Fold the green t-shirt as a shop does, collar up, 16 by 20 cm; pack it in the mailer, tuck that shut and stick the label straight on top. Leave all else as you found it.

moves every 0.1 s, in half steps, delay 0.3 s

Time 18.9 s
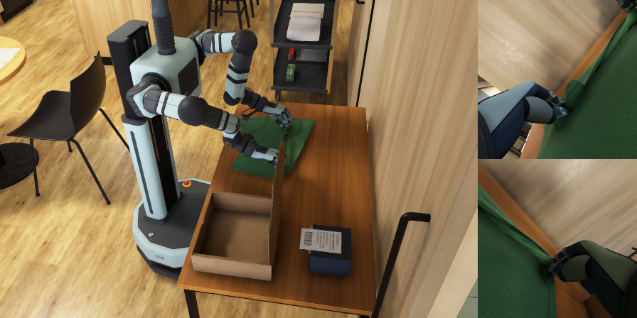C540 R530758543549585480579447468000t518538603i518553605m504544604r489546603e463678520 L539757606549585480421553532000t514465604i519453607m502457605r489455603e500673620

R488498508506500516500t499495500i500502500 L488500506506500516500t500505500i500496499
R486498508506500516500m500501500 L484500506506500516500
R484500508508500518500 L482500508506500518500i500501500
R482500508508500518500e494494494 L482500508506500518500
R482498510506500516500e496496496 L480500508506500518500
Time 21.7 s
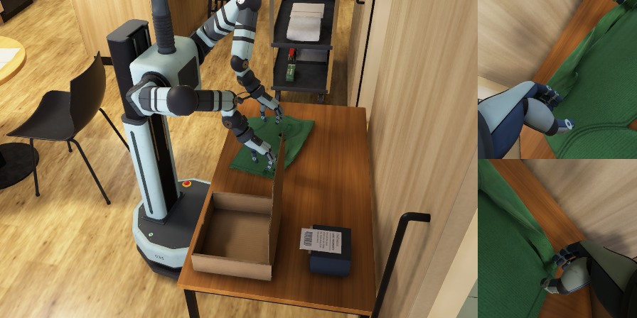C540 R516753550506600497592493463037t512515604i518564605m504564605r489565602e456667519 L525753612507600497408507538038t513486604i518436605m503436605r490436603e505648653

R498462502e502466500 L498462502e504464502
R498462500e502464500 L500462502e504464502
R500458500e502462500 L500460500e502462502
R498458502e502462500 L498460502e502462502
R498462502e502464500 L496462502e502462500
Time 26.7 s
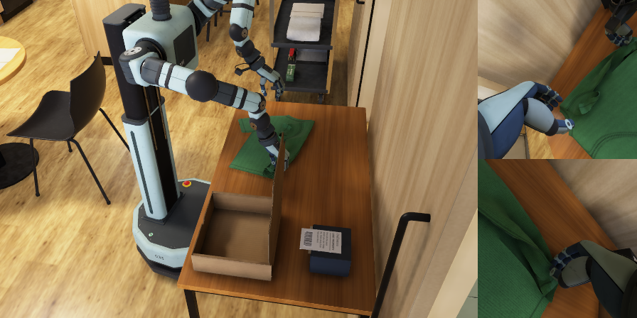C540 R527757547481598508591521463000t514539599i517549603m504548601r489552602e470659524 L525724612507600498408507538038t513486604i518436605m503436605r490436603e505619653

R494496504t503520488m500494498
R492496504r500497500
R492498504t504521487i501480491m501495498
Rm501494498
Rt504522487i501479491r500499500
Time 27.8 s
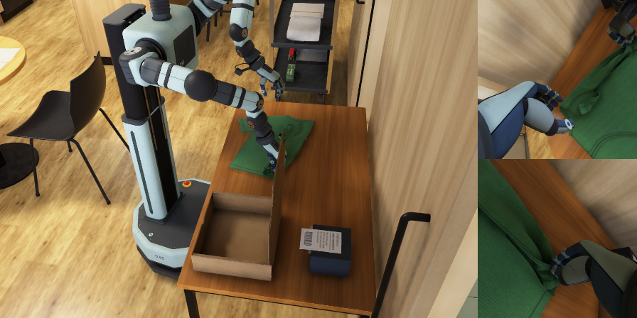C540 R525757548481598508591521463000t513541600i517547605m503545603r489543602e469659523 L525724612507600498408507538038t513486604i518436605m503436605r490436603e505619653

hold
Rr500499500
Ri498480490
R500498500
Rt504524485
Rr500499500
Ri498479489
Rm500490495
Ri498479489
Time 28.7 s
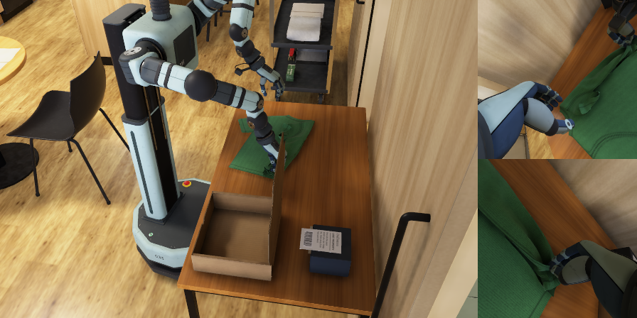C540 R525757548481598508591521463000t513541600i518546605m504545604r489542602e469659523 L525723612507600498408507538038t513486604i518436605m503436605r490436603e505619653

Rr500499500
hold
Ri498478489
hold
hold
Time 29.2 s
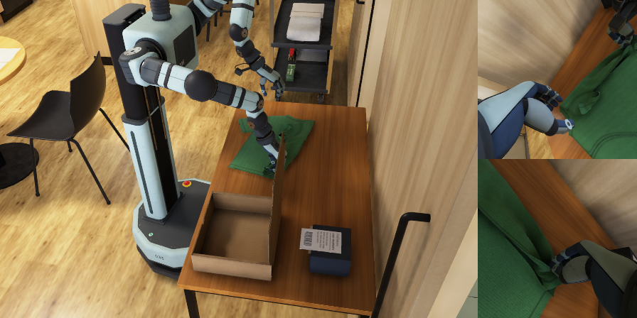C540 R525757548481598508591521463000t513543600i518546606m502546605r489540602e469659523 L525724612507600498408507538038t513486604i518436605m503436605r490436603e505619653

Rt505523485
hold
R500496500500500498500
R506490498498500496500m502489494
R512486496498500494500
R516484496498502492500
R520484494496502490500m501488494
R522484494496500490500
R524486494496500490500
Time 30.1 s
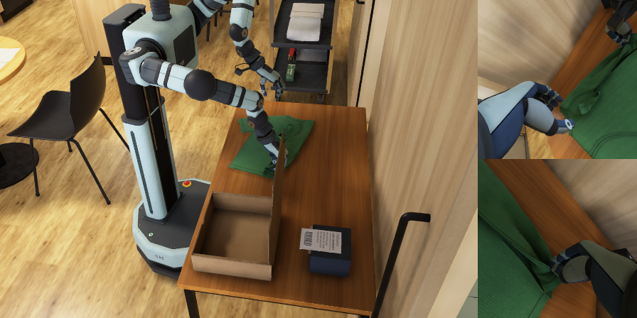C540 R527755548483598507591518463000t513544600i518546606m503546605r489540602e469658523 L525723612507600498408507538038t513486604i518436605m503436605r490436603e505619653

R528486494496500488500
R528488494496500488500
R528490494496500490500
R528494494496500492500
R528498492496500494500
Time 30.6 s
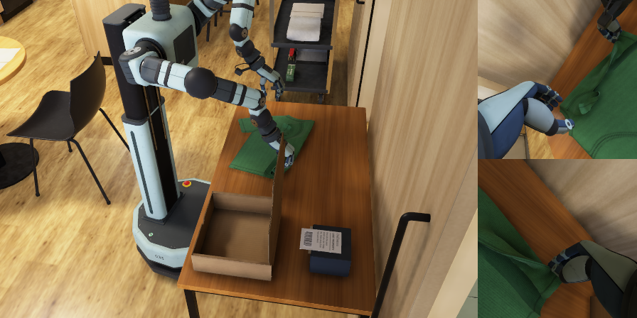C540 R534751545493600503592508462000t513543600i518546606m504546605r489540602e469657524 L525724612507600498408507538038t513486604i518436605m503436605r490436603e505619653

R526500492498500496500
R524502494
R520504494
R516506494
R510504498
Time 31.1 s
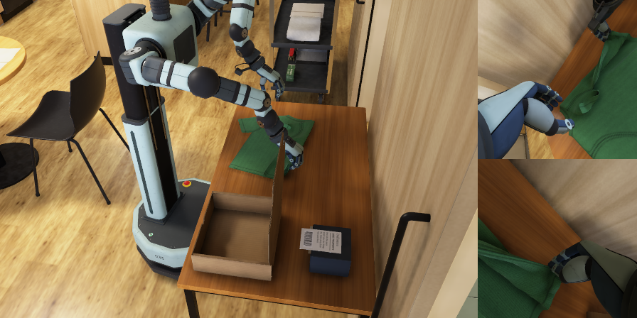C540 R543750543500600500592501462000t513543600i518546606m504546605r489540602e471658526 L525724612507600498408507538038t513486604i518436605m503436605r490436603e505619653

R504500500
hold
hold
hold
hold
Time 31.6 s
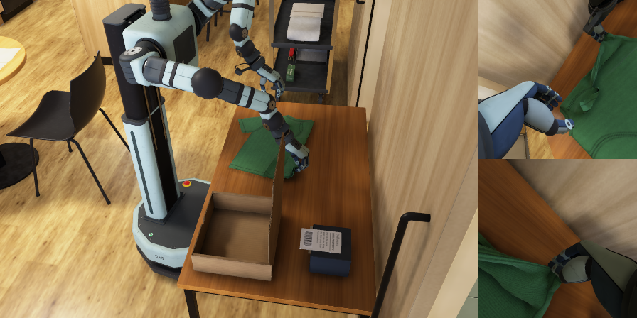C540 R547752542500600500592501462000t513543600i518546606m504546605r489540602e473660528 L525724612507600498408507538038t513486604i518436605m503436605r490436603e505619653

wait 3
R504502500
R510504500
R514508500500498500500
R518510502
R520508502500500498500
R518506500
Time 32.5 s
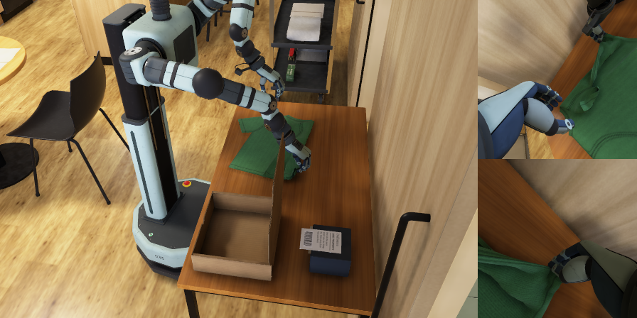C540 R549753541500600500592500462000t513543600i518546606m504546605r489540602e474661529 L525723612507600498408507538038t513486604i518436605m503436605r490436603e505619653

R514508500
R512506500
hold
R500500502
hold
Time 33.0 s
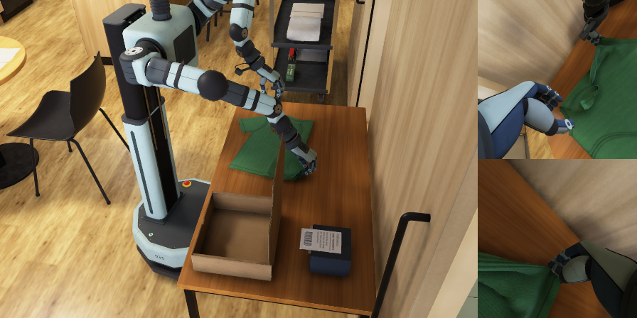C540 R554755541500600500593500462000t513543600i518546606m504546605r489540602e476664532 L525724612507600497408507538038t513486604i518436605m503436605r490436603e505619653

hold
hold
R492490500498498500500
R484482498e490490486
R478478496e486490478
R476480496e486484482
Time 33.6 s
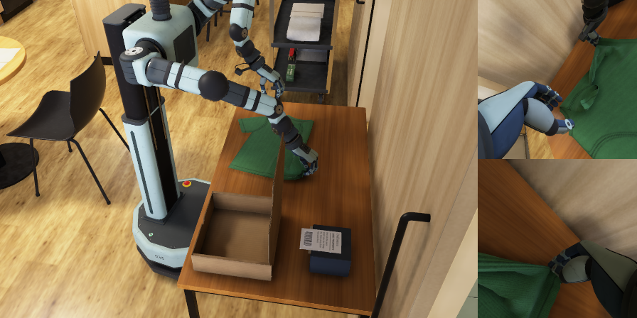C540 R554756541500600500593500462000t513543600i518546606m504546605r489540602e477665533 L525724612507600498408507538038t513486604i518436605m503436605r490436603e505619653

R474482498500500498500e486484482
R472484500498500494500
R470484503496500492500
R466484503496500488500
R464488503494500486500
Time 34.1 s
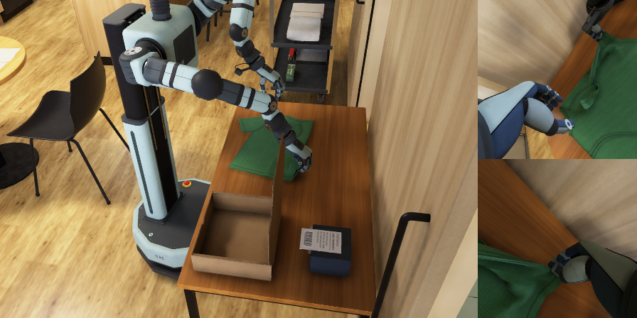C540 R548751540502600499593498463000t513543600i518546606m504546605r489540602e473661528 L525724612507600498408507538038t513486604i518436605m503436605r490436603e505619653

R462492505494500486500
R464496507496500486500
R466502509496500486500
R466508509494500488500
R468510511494500488500
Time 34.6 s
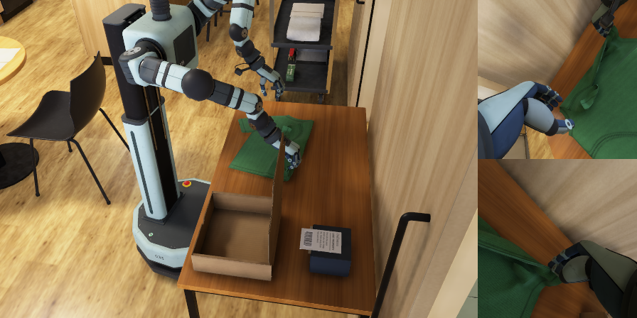C540 R540748541514599494592485463000t513543600i518546606m504546605r489540602e468657522 L525723612507600498408507538038t513486604i518436605m503436605r490436603e505619653

R470512511494500486500
R472512510494500486500
R474514508494500486500
R478514508496500486500
R482514508496500488500
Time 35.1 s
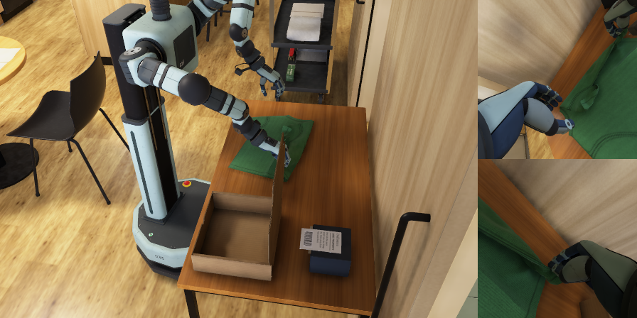C540 R532750543526596489589472464000t513544600i518546606m504546605r489540602e465659519 L525724612507600498408507538038t513486604i518436605m503436605r490436603e505619653

R482516508494498488500
R484516506496500488500
R486514506496500490500
R488514506496500490500
R490512504496500492500
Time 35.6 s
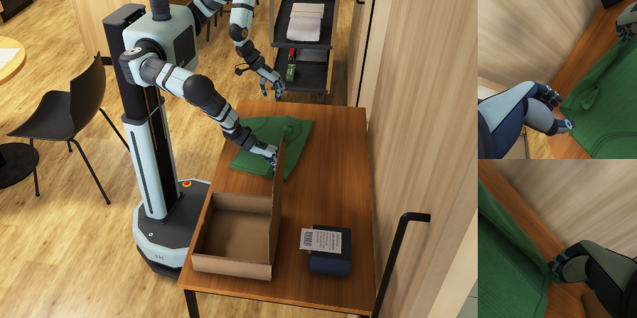C540 R527755544537591484585459466000t513544600i518546606m504546605r489540602e468662521 L525723612507600498408507538038t513486604i518436605m503436605r490436603e505619653

R494506502498500496500
R498500502500500498500
hold
hold
hold
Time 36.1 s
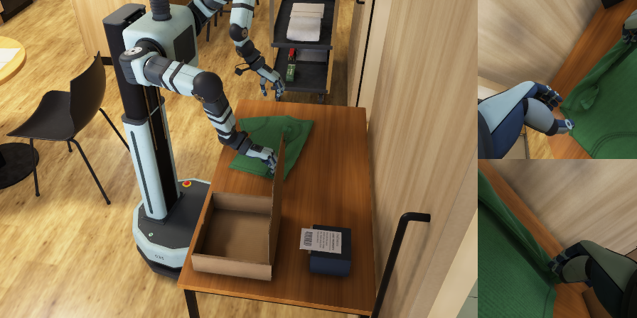C540 R525758545543588482582453467000t513544600i518546606m504546606r489540602e473663528 L525724612507600498408507538038t513486604i518436605m503436605r490436603e505619653

hold
R498500500
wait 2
R498502502t504522486 L498504502t500498500i500501500m500501500r500503500
R496506502t503513493i498486493m500493496r500504500 L496510502500500502500t500495500i500505500m500505500r500506500
R496506502t501494501i499500498m500502498r500510501 L496516502t500495500
Rt500480504i501509500m500509500r500512500 L496520502500500502500t500495500i500504500m500505500
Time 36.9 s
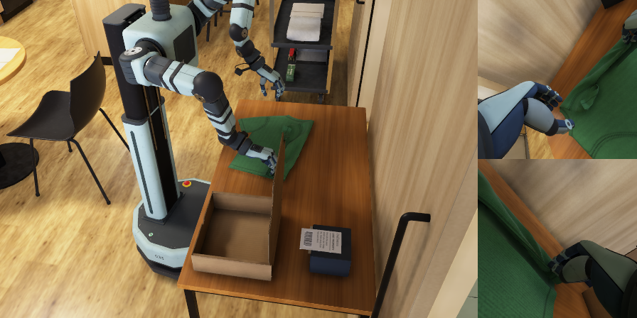C540 R525758545543588482582453467000t513544600i518546606m504546606r489540602e473663528 L525724612507600498408507538038t513486604i518436605m503436605r490436603e505619653

R496500502t500477504i503509500m501510500r500513500 L494524502t500496499m500501500
R494496502t500478504i502509500m500509500r500508499 L492526502502500502500t501485496i500508498m500504499
R492492504t500490501i500504500m500503500r500505500 L490528504t500499500i500502500m500501500
R492486504502500504500t500498500i500501500 L488532504500500502500t501491498i500505499m500503499
R492478504502500506500e469494461 L486534506500500504500t499506502i500497501m500500501
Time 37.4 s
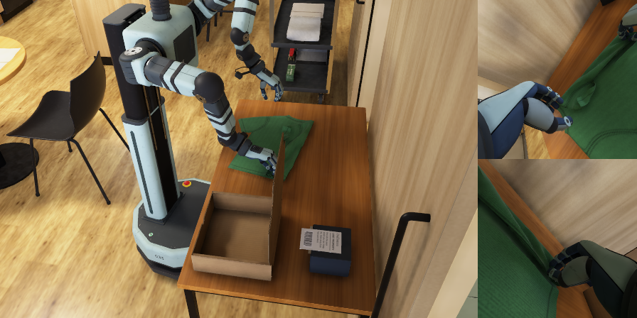C540 R525759545543588482582453467011t513530603i517553605m503553605r489552602e474664529 L524728612505600498408505538026t513480604i518441605m503441605r490442603e508622651

R492470504504500508500t500502500i500499500e461496453 L484532506502500504500
R490466506504500510500 L482530506502500504500
R488466506504500512500 L480530506
R482474510506500514500 L478530508500500502500
R478480510506500514500 L476528510500500502500
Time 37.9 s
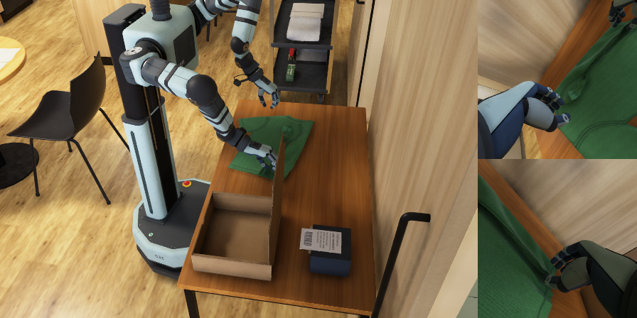C540 R523755546540590484584457466023t513521604i518557605m503556605r489556602e468662522 L521737613502600499408502538020t513476604i518444605m503443605r490442603e511629646

R470486511506500516500 L472524512
R464490515506500516500 L468522513
R456494519506500516500 L464520513
R452494521506500518500 L462520515
R450494521506500518500 L462520515e495540466
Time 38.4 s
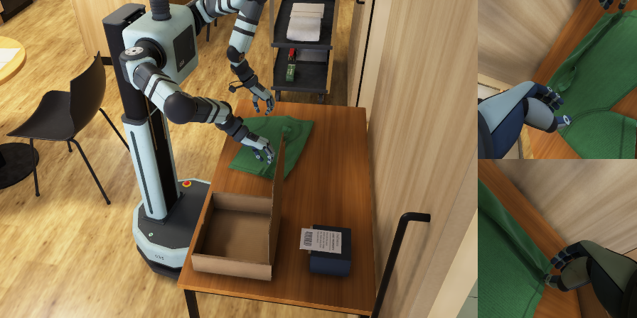C540 R517748548527596489589471464021t513522604i518556605m503556605r489556602e454670510 L515745616500600500407500538023t512478605i518442605m503443606r490442603e512636638

R452496521504500516500e532484519 L464518515e502546474
R458500519502500514500e536470523 L468516515e500546474
R460504519502500512500e532470523 L470514515500500500500e498544476
R462512517502502510500e530482521 L472514512
R466518517502500508500e526486522 L472512510
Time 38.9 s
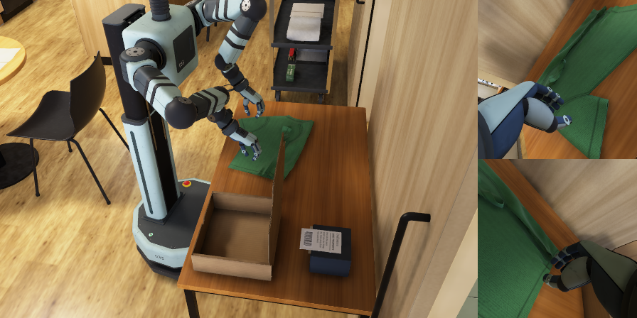C540 R504747553513599496592487463021t513522604i518556605m503556605r489556602e456672511 L506751619500600500407500538023t512478605i518442605m503443606r490442603e509646627

R468522515502500508500e522486522 L476510508e480528474
R470520513502500506500e522488520 L480508508e490528486
R476518512502500506500e520490520 L484506508e498524490
R480516512502500506500e518492518 L488504508e502520494
R486510508e510494510 L492502504
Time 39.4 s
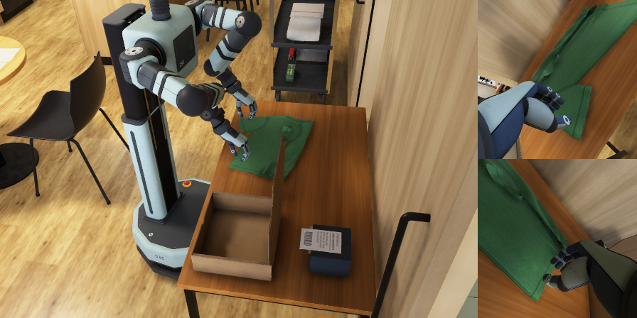C540 R494752557504600499593496463021t513522604i518556605m503556605r489556602e464667517 L499755622500600500407500538023t512478605i518442605m503443606r490442603e504657618

hold
hold
hold
R500504504 L498502504
R502512506 L498510504
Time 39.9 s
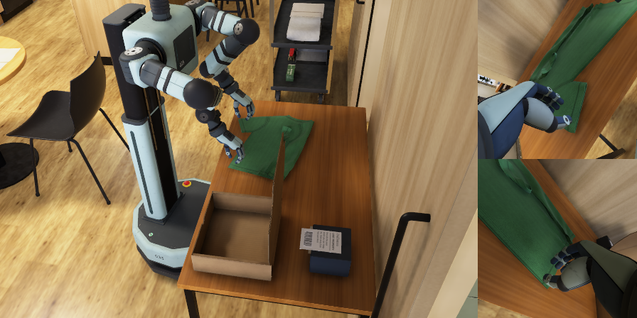C540 R490755559500600500593500463021t513522604i518556605m503556605r489556602e468665521 L497756622500600500407500538023t512478605i518442605m503443606r490442603e502662616

R502520506 L498516504
R502522506 L498518504
R500516504 L498514504
R498510504 L498508504
R498506504 L498504504
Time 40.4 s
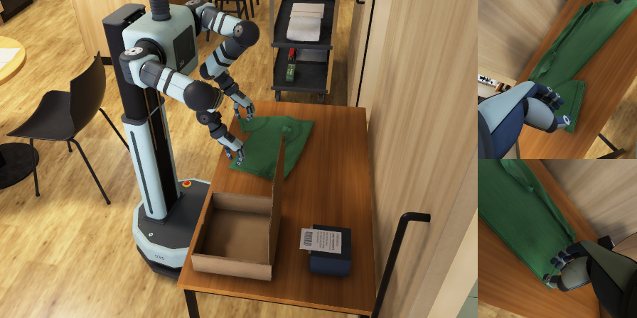C540 R490758559500600500593500463021t513522604i518556605m503556605r489556602e468667521 L497758623500600500407500537023t512478605i518442605m503443606r490442603e502664616

R498504502 L498504502
R498504502 L498504502
L498504502
L498504502
R496504504i500501500 L498504502
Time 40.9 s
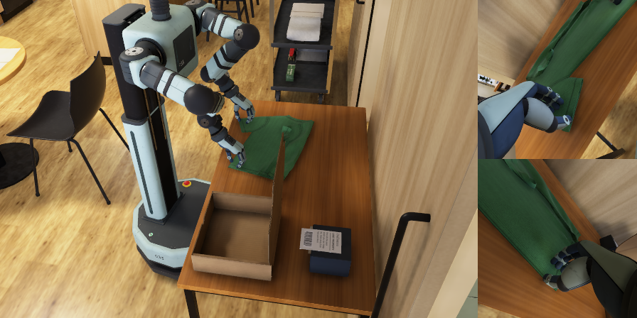C540 R491761560500600500593500463021t513522604i518556605m503556605r489556602e468669521 L497760623500600500407500537023t512478605i518442605m503443606r490442603e502666616

Lt500501500m500499500
Ri500501501m500501501
hold
Ri500502501
hold
R498504502t500503500i500497500m500497500r500496500 L500504502t500497500i500503500m500503500r500504500
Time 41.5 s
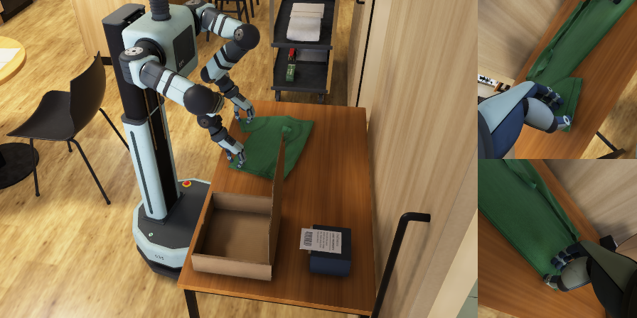C540 R491761560501600500593499463021t513522604i517555605m503556605r489556602e468669521 L497761623500600500407500538023t512479604i518442605m503443605r490442603e503666616

R500504502t500505500i500495500m500495500r500495500 L502504502t500495500i500504500m500505500r500506500
R502504500i500495500m500495500r500495500 L504504500i500504500r500506500
R502504500t500504500i500494500m500495500r500494500 L504504500t500495500i500504500m500505500r500506500
R500504500t500504500i500494500m500495500r500494500 L504502500t500495500i500504500m500505500r500506500
R500504502t500504500i500495500m500495500r500494500 L504502500t500495500i500504500m500505500r500506499
R500504502t500505500i500494500m500495500r500494500 L504504500t500495500i500504500m500505500r500506499
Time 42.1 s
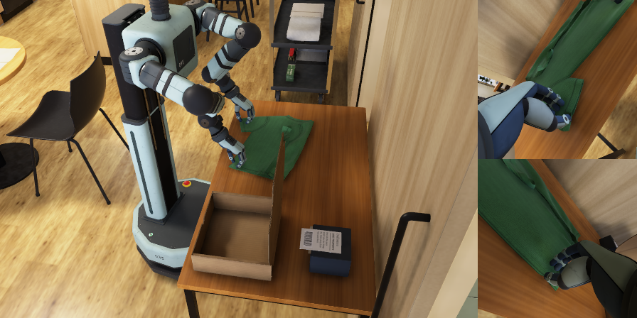C540 R492761559501600500593499463012t513527604i517551605m503551605r489552602e467669521 L498761623500600500407500538017t512476605i518446605m503447605r490448603e504666617

R500504500t500505500i500494499m500495500r500494500 L504504500t501494500i500504500m500505500r500506500
R500504500t500505500i501494499m500495500r500494500 Lt501494500i500504500m500505500
Rt500506500i500494498m500495500r501495500 Lt501493499i500505500m500505500r500505500
Rm500495500 L500502502t500493499i500505500m500505500r500505500
R498504502t500510497m500497499 L500504502500500500500t500493500i500505500m500506500
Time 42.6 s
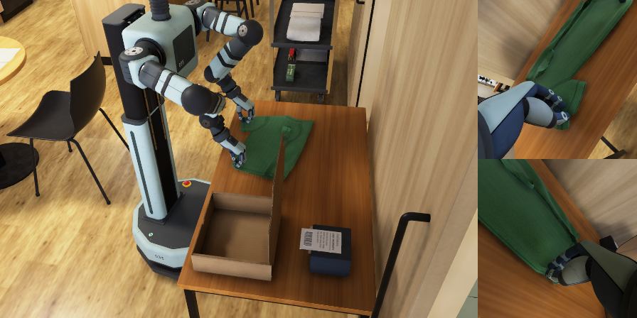C540 R493761559501600500593499463000t513531605i517543606m503544605r489542603e467668520 L499761622500600500407500538005t512471605i518452605m503454605r490457602e506664619

Rt502525489i499488495m501493496 Lt500493500i500506499
Rt505537479i498481490m501489493 L498504502t500496499m500502499
Rt507536477i498479488m501489494 Lt502479493i499510496m501508497
Rt508534479 Lt504465484i498516492m502512494
Rt507531480 Lt506456475i497520488m502515492
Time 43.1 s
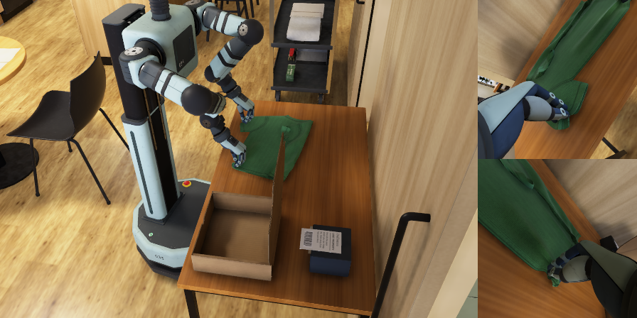C540 R493761559500600500593500463000t510537604i516540605m504539605r490538603e466668520 L500760622500600500407500538000t512468606i518458605m503459607r490462603e506664620

hold
hold
hold
Lm502515491
hold
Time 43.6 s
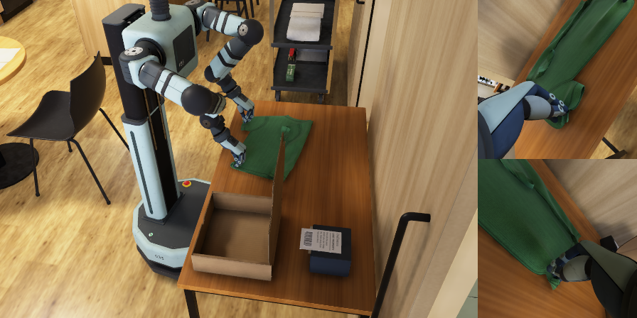C540 R493761559500600500593500463000t511541603i518537604m504540605r490538603e467668520 L499760622500600500407500538000t512461605i518461604m503458607r490462603e506664620

hold
R498496502500502502500 L502494502500500502500
R498488502502502506500 L508476500500500506500
R502484502504500508500 L514464498502500506500
R504482502504500508500 L514460498502500506500
R502482500504500508500t507531480 L514462496502500508500
R504482500502500508500 L518464494502500508500
R508484500502500508500t502498501i500503501m500501500r500503500 L522466494502500506500
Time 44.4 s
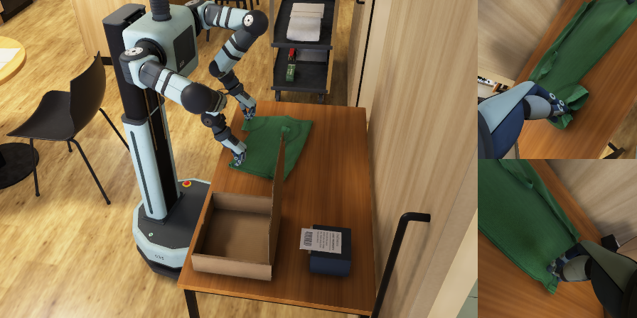C540 R493760559496600502592504462000t511541603i518537604m504540605r490538603e466666519 L502756621497600501407497538000t511459604i518461604m503458607r490462603e511656626

R508486498504500508500t502496501i500504501r500504500 L522468494502500506500
R508486496504500508500t503510496i499496498m500498498 L522472492504498508500e515472568
R510486496502500508500t505524487i498486493m501492495 L524472490504498508500
R508490498502500506500t505525486i498485493m500492496 L518478494502500506500
Rt503514492i499491496m500495497
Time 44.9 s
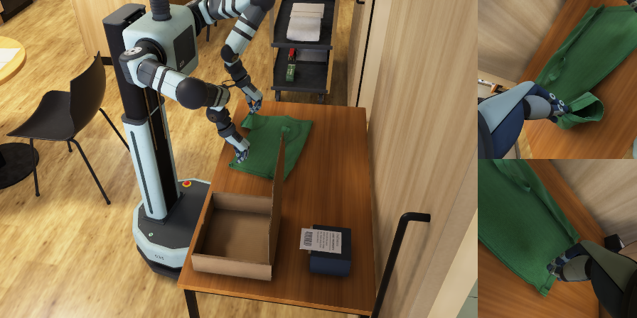C540 R495755558489599505592512462000t511539604i518541605m503542606r490540602e463661517 L507747619490599503408490538000t511459604i518461604m503458607r490462603e517642645

Rt502506497i501497499m499497499
R498498502t501497500i501502501m501500500
hold
Rt500497500i500502500
Rt500499500i499500500
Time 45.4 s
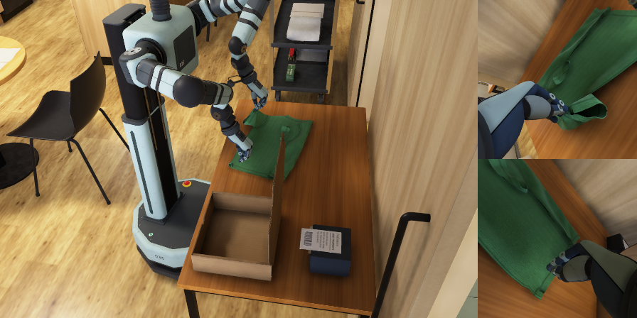C540 R497753557484599507591517463000t511542602i519539604m502542605r490542603e462659516 L510742618486599505408485537000t511459604i518461604m503458607r490462603e519638654

Rt500501500i501500500
Rt500501500i501501500 L498500502
hold
hold
hold
hold
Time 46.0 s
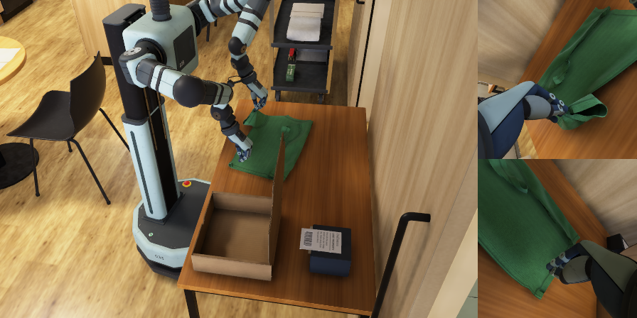C540 R496753557484599507591517463000t511539602i520540605m502542605r490542603e462659516 L510742618486599505408485537000t511459604i518461604m503458607r490462603e519639654

Rt500500499
hold
hold
Ri501503501
hold
hold
hold
hold
hold
Rt499500500
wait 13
Ri500501500
hold
hold
hold
hold
R496498502 L510486496500500502500
R494496504498500496500t499496501i502505502m499503501r499503500 L524474490502500504500
R492494506498500494500t499486502i502514504m499512502r499510500 L530470487502500506500
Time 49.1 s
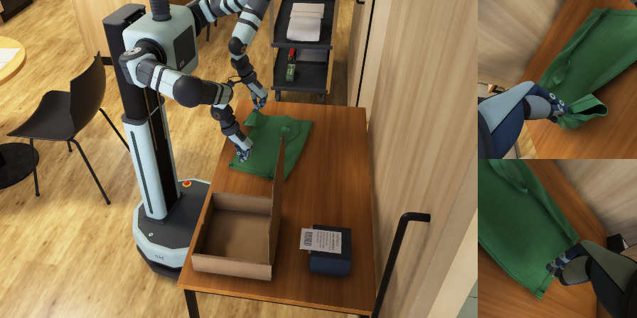C540 R496753557484599507591517463000t510538602i519539604m502542605r490542603e462659516 L510742618486599505408485537000t511459604i518461604m503458607r490462603e519639654

R490494506498500494500t499478501i503523503m499516501r499520501 L530474489502500508500
R490494506496500494500t500480501i500519501m500513500r500515500 L532478487502500506500
R488494506496500494500t501488500m501511499r501510499 L534480487502500506500
R488494506498500492500t502496500i498508498m501506499 L536484487504500508500
R488494506496500492500i498503498 L538488487504500508500
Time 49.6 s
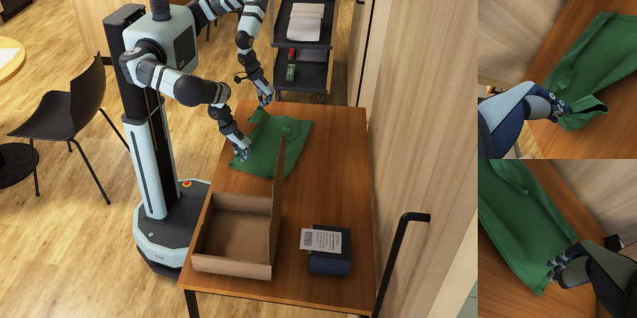C540 R495753558488599505592513462012t509527604i521550608m501552607r489552603e463659517 L516737615482598507409480537000t511459604i518461604m503458607r490462603e518635661

R488494508496500494500m501501500r500501500 L538496485502500506500
R488494508496500494500i499499499 L538504487502500506500
R490494508498500494500t501501501 L534510487502500506500
R490496506498500494500i499499500m500499500 L532514487502500506500
R490496504498500494500t501501501e520490526 L530516487502500506500
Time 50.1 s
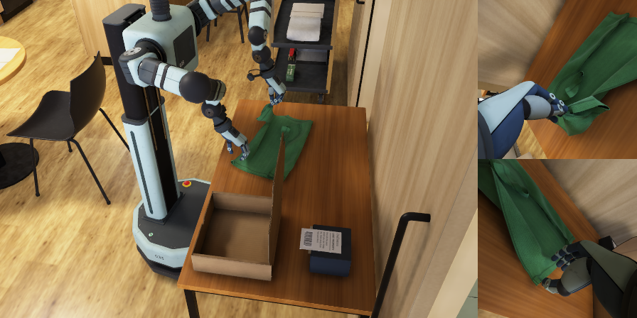C540 R493751559494600502592506462034t511516603i519563606m503562606r490562602e466658521 L526733611475596510411473537000t511459604i518461604m503458607r490462603e518634665

R492496504498500496500m500499499e520484528 L528514490502500506500e510524488
R496496504 L516508496e506516492
L504502500e502508496
R496498502 Le502506498
hold
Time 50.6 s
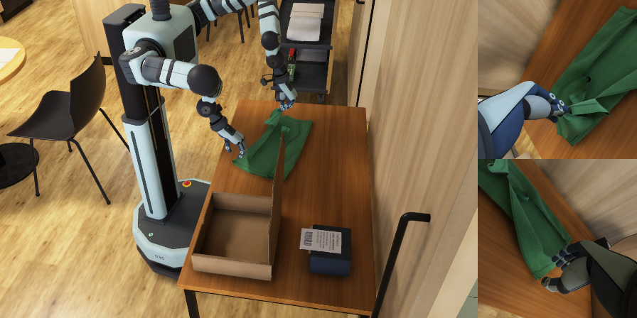C540 R491750561499600500593501462032t512517605i518562606m503562606r490562602e472656527 L535737607469594512413467536000t511459604i518461604m503458607r490462603e520639662

hold
hold
Lt507467478
R498498502500500498500 L498498500
Lt507468479
